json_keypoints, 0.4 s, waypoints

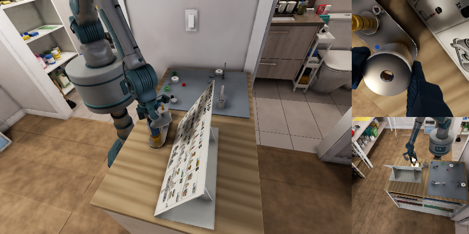R 463 -359 100, 0 1 -100, 57 -82 0, 55. Base. Camera 694 -761 615, -23 68 -70, 97 24 -8
{"arm": {"points": [463.2, -359.4, 219.8, 441.7, -328.0, 100.0, 484.6, -389.6, 99.7]}, "base": [0.0, 0.0, 0.000]}

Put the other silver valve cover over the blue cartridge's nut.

{"arm": {"points": [462.5, -358.9, 209.6, 443.7, -332.1, 89.6, 481.4, -385.4, 89.5]}, "base": [0.1, 0.3, 0.000]}
